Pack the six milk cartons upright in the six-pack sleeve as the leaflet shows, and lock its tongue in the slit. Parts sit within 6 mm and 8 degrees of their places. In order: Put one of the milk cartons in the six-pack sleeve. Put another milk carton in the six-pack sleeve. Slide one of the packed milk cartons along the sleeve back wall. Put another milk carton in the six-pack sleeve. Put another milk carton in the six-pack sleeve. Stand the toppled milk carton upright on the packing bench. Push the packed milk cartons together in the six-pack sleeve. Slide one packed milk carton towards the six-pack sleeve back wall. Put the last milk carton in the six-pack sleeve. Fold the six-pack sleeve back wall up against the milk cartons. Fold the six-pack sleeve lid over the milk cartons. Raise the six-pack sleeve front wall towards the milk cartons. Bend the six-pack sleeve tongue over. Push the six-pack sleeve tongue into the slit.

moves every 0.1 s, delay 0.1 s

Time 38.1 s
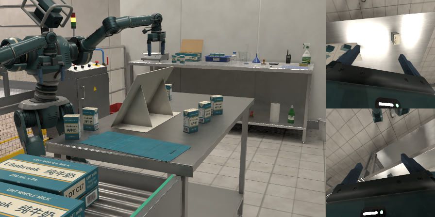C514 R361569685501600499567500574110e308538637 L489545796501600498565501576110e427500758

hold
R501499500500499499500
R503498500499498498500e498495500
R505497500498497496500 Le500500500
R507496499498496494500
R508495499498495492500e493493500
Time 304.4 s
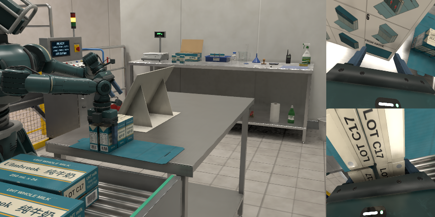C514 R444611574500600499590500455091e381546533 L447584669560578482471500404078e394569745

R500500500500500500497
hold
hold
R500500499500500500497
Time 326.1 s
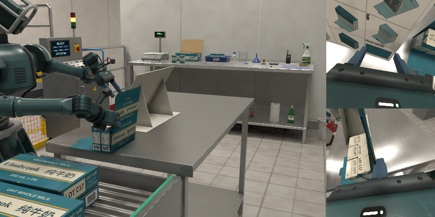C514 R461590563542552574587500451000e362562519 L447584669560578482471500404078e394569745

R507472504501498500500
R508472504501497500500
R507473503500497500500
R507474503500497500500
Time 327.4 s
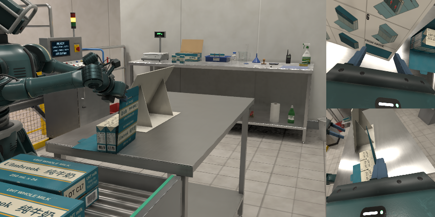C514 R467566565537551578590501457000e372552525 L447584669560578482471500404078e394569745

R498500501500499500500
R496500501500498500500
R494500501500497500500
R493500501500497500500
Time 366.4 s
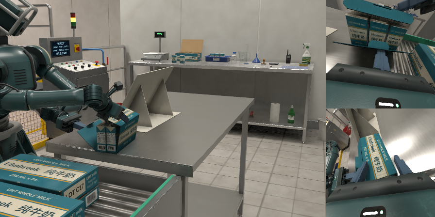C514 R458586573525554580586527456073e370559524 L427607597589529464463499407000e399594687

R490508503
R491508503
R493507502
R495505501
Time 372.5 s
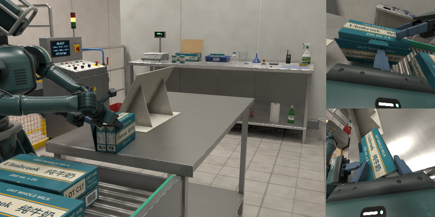C514 R453592575524554580586527456073e365562521 L440600593588529464462499407000e402588686

L503499499
L503499499
L503499499
hold
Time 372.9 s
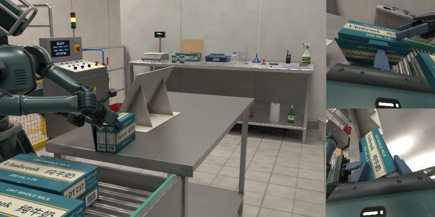C514 R453592575524554580586527456073e365562521 L440600593588530464462499407000e403587686

R500500500 L500500500
hold
hold
hold
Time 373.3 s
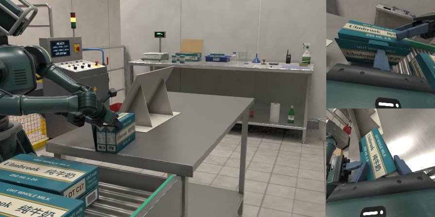C514 R453592575524554580586527456073e365562521 L440600593588529464462499407000e403588686

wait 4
L501499500
L502499500
L503499499
R500499500 L504499499
hold
L503499499
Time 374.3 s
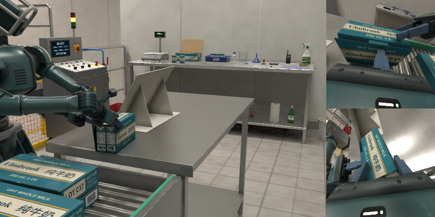C514 R453592575524554581586527456073e365562521 L441600593588530464462499407000e403587686

L504499499
R500500500 L500500500
hold
hold
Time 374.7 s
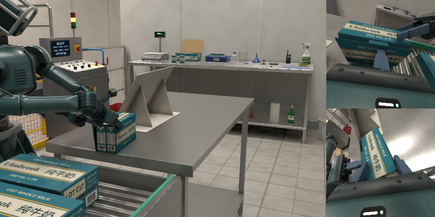C514 R453592575524554580586527456073e365562521 L441600593588529464463499407000e403587686

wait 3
L499500499
L497500500
L495500500499501500500
L493501501
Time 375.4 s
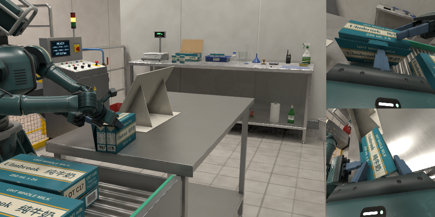C514 R453592575524554580586527456073e365562521 L440600593588529463462499407000e402588686

L492501500
R500499500 L492501499
L493501495
R500499500 L494501493
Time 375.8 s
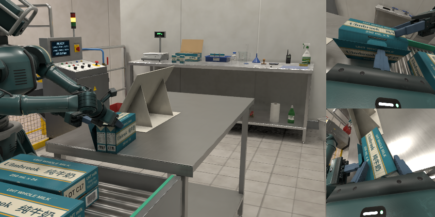C514 R453591575524554580586527456073e365562521 L437600592588529463462498408000e402589685

L495501492
L495501491
L495501491
L496501492
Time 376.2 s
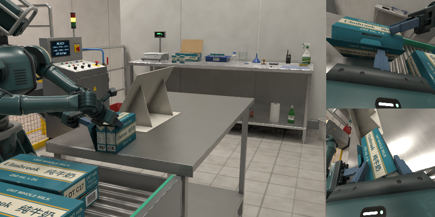C514 R453591575524554580586527456073e365562521 L435601589588529463462498408000e401589683

R500500500 L497500493
L499500493
L501500495
R500499500 L502499497
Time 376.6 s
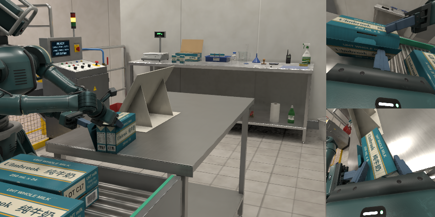C514 R453591575524554580586527456073e365562521 L434601586588529463462498408000e400589679

hold
L501499499
hold
hold
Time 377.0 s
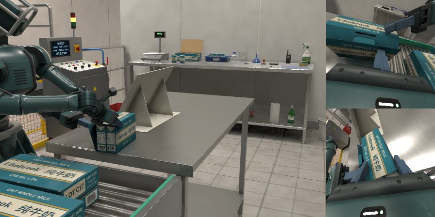C514 R453591575524554580586527456073e365562521 L434600586588529463462498408000e400589679

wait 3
L501500500
R500501500 L502500500
L503499499
L503499499
L504499499
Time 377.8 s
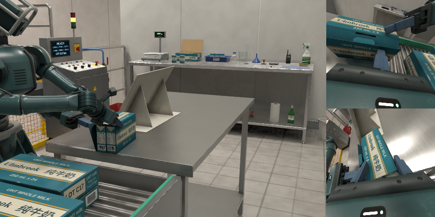C514 R453591575525554580586527456073e365562521 L435600585588529463462498408000e400589679

L504499499
L505499499
L505499499
L505499499
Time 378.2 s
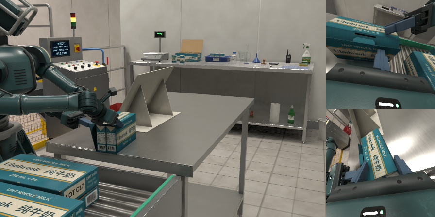C514 R454591575524554581586527456073e365562521 L436600585588529463462498408000e400588678

L504500499
L504500499
L503500499
L503500499
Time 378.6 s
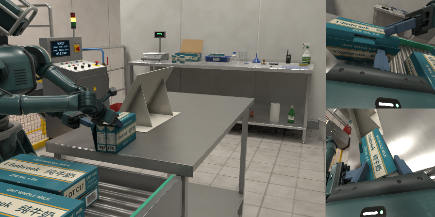C514 R454591575525554581586527456073e365562521 L437600585588529463462498408000e401588678

hold
hold
hold
L501500500
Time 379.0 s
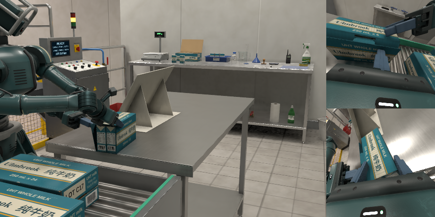C514 R454591575525554580586526456073e365562521 L437600585588529463462498408000e401588678

L500501500
R499500501 L498501501
R499499501 L497501501
R500498500 L496501501
L496501501
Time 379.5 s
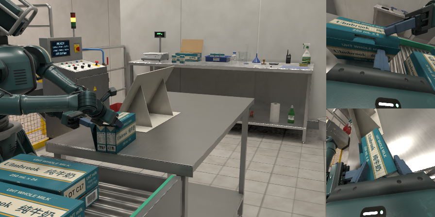C514 R453591575524554580586527456073e365562521 L436600585588529463462498408000e400588678

R500498500 L495502502
R500498500 L495502502
R500498500 L496501501
L498501501
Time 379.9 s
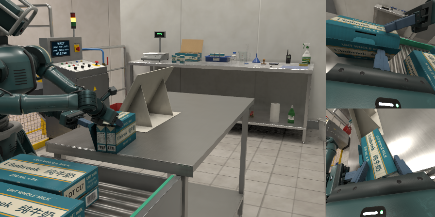C514 R453590575524554580586527456073e365561521 L434601586588529463462498408000e400589679

hold
L499500500
hold
hold
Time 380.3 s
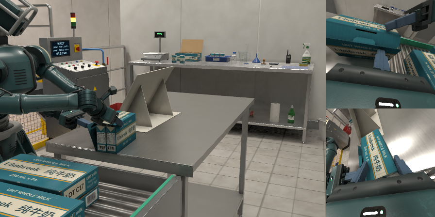C514 R453590575524554580586527456073e365561521 L434601586588529463462498408000e400589679

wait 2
L501500499
hold
L502499499
L503499499
L504499499
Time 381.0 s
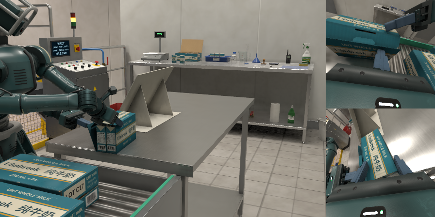C514 R453590575524554580586527456073e365561521 L434600586588529463462498408000e400589678

L503499499
L503499499
L504499499
L505499499
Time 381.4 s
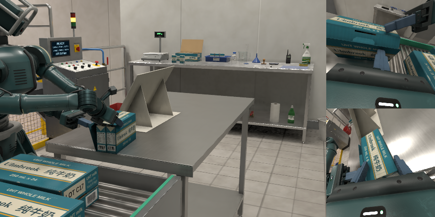C514 R454590575525554580586527456073e365561521 L435600585588529463462498408000e400589678

L505499499
L505499499
hold
hold
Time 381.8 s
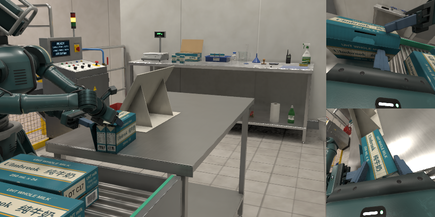C514 R454589575525554581585527456073e365561521 L436600585588529463462498408000e400588678

L503500500
hold
hold
hold
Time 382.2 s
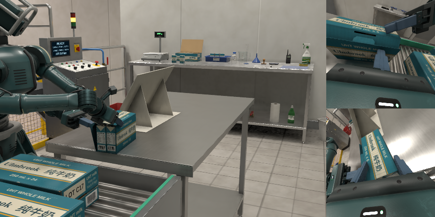C514 R454589575525554581586527456073e365561521 L436600585588529463462498408000e400588678

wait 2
R499503500 L503500500
hold
R499504500 L503500500
L503500500
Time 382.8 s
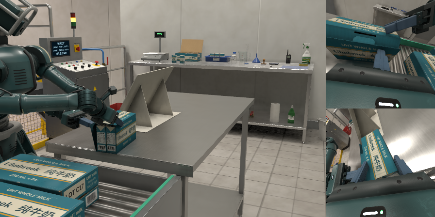C514 R454589575525554581586527456073e365561521 L436600585588529463462498408000e400588678

R499505501
L503500500
hold
hold
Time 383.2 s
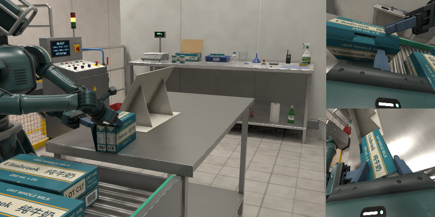C514 R453590575525554581586527456073e365562521 L437600585588529463462498408000e400588678

hold
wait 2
L502500500
R499503500 L503500500
L504500499
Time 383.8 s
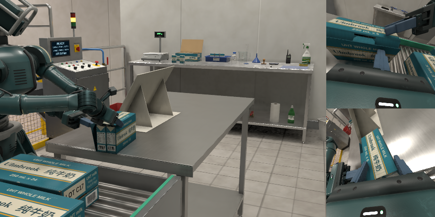C514 R453590575525554581586527456073e365562521 L437600585588529463462498408000e401588678

hold
hold
R499503500 L503500500
hold
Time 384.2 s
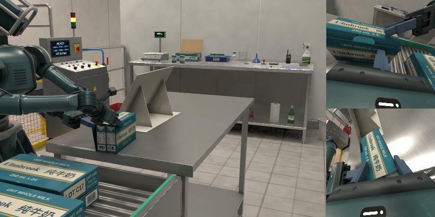C514 R453590575525554581586527456073e365562521 L438600584588529463462498408000e401588678

R500503500
hold
hold
hold
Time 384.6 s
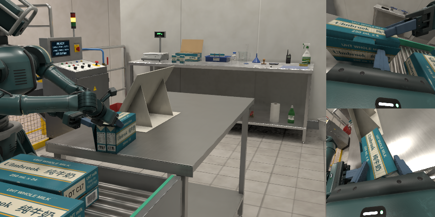C514 R454591575525554581586527456073e365562521 L438600584588529463462498408000e401588678

hold
L502500500
R499502501 L503500500
L504500499
L504500499
L503500499
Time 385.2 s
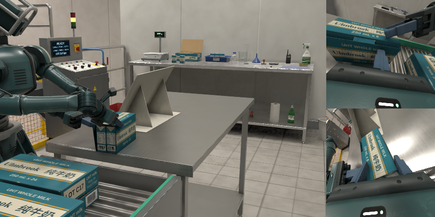C514 R453591575525554580586527456073e365562521 L439599584588529463462498408000e401587678

L503501499
R500502501 L503501499
L503501500
R499502501 L503501500
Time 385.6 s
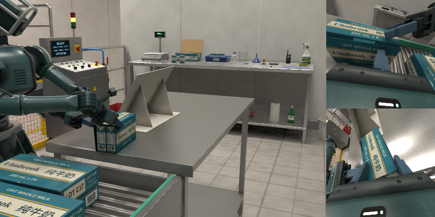C514 R453591575525554580586527456073e365562521 L440599584588529463462498408000e401587678

hold
hold
R500502500
hold
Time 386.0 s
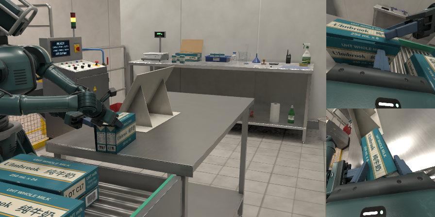C514 R453591575525554580586527456073e365562521 L440599584588529463462498408000e401587678

hold
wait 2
L502500500
hold
L503501499
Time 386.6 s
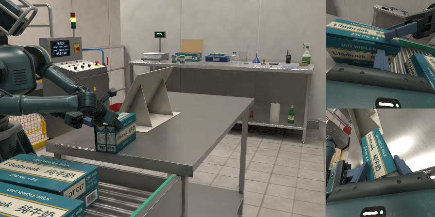C514 R453591575525554581586527456073e365562521 L440599584588529463462498408000e401587678

L503501499
L503501499
L504501499
hold
